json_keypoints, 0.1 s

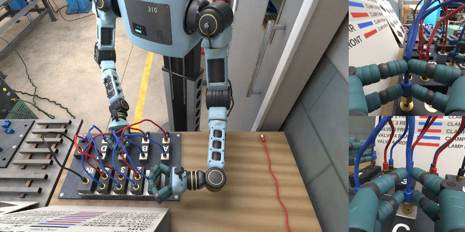R 468 67 941, 73 68 2, 68 -73 5, 2, tips 19 -6 132, 19 12 132, -19 13 131, -19 -10 131. L 522 240 956, 53 -85 -3, -85 -53 0, 0, tips 19 7 109, 19 -7 108, -19 -11 109, -19 11 109. Base. Camera 670 483 1591, -52 -38 -77, -53 84 -6
{"right": {"points": [380.1, -15.2, 938.4, 460.1, 74.9, 940.8, 475.0, 59.0, 942.0], "thumb": [18.6, -5.9, 132.2], "index": [18.6, 12.1, 132.0], "middle": [-18.6, 12.7, 131.3], "ring": [-18.6, -10.0, 130.6]}, "left": {"points": [458.2, 341.7, 959.6, 513.4, 234.8, 956.5, 530.4, 245.4, 956.5], "thumb": [18.6, 7.2, 109.2], "index": [18.6, -6.8, 107.6], "middle": [-18.6, -11.4, 108.8], "ring": [-18.6, 11.1, 108.9]}, "base": [0.0, 0.0, 0.000]}

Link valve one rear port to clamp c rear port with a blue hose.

{"right": {"points": [380.4, -15.6, 932.3, 461.1, 73.8, 934.4, 474.7, 59.2, 935.4], "thumb": [18.6, 25.0, 111.3], "index": [18.6, -29.8, 100.1], "middle": [-18.6, -28.1, 101.4], "ring": [-18.6, 28.6, 101.9]}, "left": {"points": [458.0, 342.6, 953.0, 513.2, 235.6, 949.9, 530.2, 246.3, 949.9], "thumb": [18.6, -5.6, 96.5], "index": [18.6, 10.9, 91.0], "middle": [-18.6, 8.1, 90.1], "ring": [-18.6, -8.3, 90.3]}}
